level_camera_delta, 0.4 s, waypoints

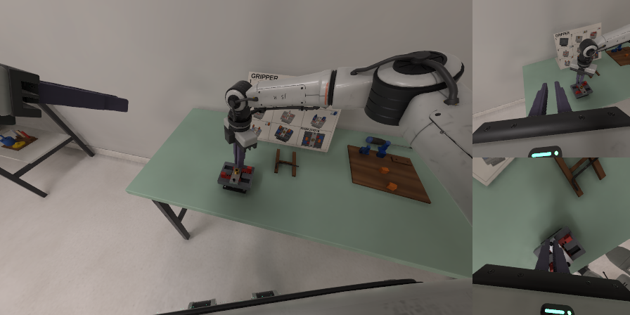R 11 451 387, 0 100 0, 49 -1 -87, 9. L -233 153 281, 35 58 73, 90 0 -43, 19. Base. Head -7 48. Camera 530, 0 74 67, 100 0 0

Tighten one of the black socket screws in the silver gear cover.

R500499501501575500497 L500500500 B500500500 E500500
